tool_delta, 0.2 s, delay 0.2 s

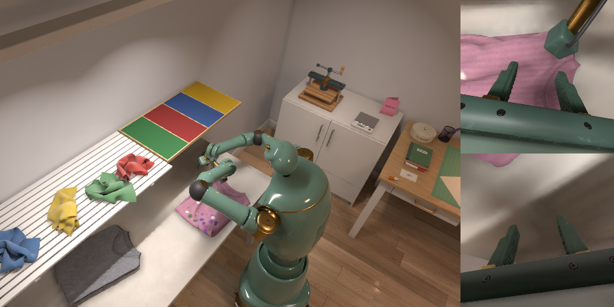R -53 1455 1349, -29 91 29, -81 -7 -58, 55. L 26 1405 1198, -26 90 35, 81 1 59, 55. Base. Camera 2302, 5 70 71, 100 -8 0

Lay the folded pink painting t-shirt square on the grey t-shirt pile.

R501501500500500500500 L499499499500500500500 B451562615
